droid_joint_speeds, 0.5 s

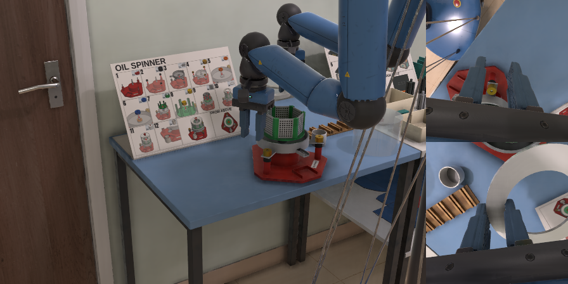R joints -5 6 100 3 -109 46, 460 -174 184, -5 5 -100, 65 76 0, 23. L joints -10 -14 121 0 -107 -70, 337 172 183, 0 0 -100, 99 17 0, 32. Torso joints 845. Base. Camera -423 1219 749, 59 -69 -42, -76 -65 -1

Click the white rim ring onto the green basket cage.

[-0.43, -0.22, 0.34, -0.10, -0.05, -1.06, 1.00, 0.00, 0.00, 0.00, 0.00, 0.00, 0.00, 0.66, 0.000, 0.000, 0.000, 0.000]
